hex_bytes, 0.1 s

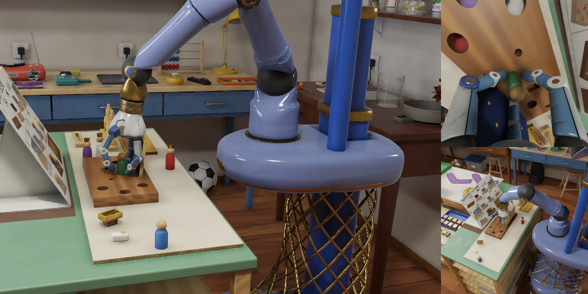R -233 471 1338, -15 99 -3, -74 -9 67, 33, tips 0 -25 146, 20 13 146, -21 11 146. Base. Camera 521, 1 29 96, 100 -4 0

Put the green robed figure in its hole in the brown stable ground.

8107FF7D48587757FCBE78008008008008008008187F87F8800800800
